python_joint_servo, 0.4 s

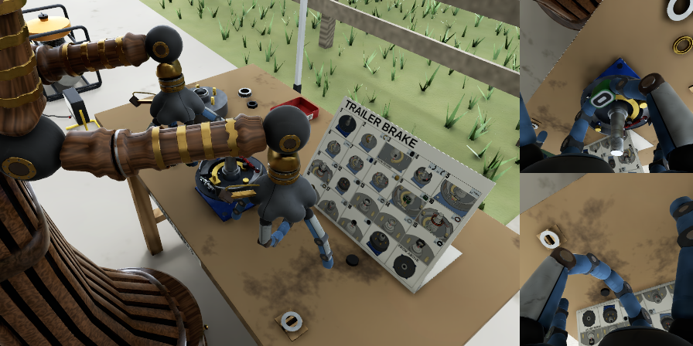R joints 41 -16 -12 112 -3 -96 -50, 380 -386 134, 0 0 -100, 94 33 0, 0, tips 0 -5 162, 116 0 177, 0 8 162, -115 0 177. L joints -16 -14 -20 112 2 -95 -56, 348 -30 154, -1 -14 -99, 3 99 -14, 36, tips 0 20 179, 146 0 157, 0 -36 186, -146 0 157. Torso joints 674. Base. Camera 22 -794 797, 45 60 -66, 81 -59 0
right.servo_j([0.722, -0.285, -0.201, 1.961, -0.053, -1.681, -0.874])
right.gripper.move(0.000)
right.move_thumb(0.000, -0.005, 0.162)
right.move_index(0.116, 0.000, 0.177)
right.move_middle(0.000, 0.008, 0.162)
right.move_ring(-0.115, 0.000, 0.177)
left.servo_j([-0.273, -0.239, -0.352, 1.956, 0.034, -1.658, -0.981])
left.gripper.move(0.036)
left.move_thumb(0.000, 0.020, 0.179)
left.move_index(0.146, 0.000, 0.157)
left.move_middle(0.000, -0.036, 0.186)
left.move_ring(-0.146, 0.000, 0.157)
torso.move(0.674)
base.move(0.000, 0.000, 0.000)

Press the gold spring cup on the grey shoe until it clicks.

right.servo_j([0.756, -0.263, -0.079, 1.900, -0.022, -1.636, -1.020])
right.move_thumb(0.000, 0.008, 0.150)
right.move_index(0.115, 0.000, 0.177)
right.move_middle(0.000, -0.014, 0.142)
left.servo_j([-0.290, -0.144, -0.405, 1.850, 0.058, -1.632, -0.904])
left.gripper.move(0.022)
left.move_thumb(0.000, 0.014, 0.176)
left.move_middle(0.000, -0.023, 0.182)
left.move_ring(-0.146, 0.000, 0.158)
